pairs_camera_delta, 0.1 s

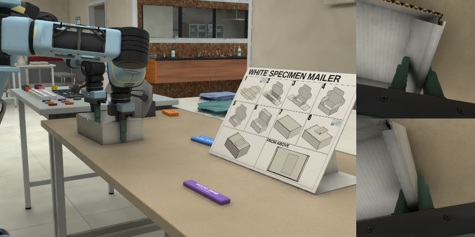R -194 62 1420, 0 98 17, 55 14 -82, 9. L -321 10 1605, 2 99 15, -55 -11 83, 22. Base. Camera 331, 0 -98 -17

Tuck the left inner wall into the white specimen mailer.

R: position x=-1 y=+4 z=+0 rotation rx=+0.0 ry=-0.1 rz=+0.3 grip=-2 | L: position x=-3 y=+7 z=+6 rotation rx=+1.0 ry=-0.2 rz=+1.2 grip=-10 | base forward=+0 left=+0 turn_left=+0.0
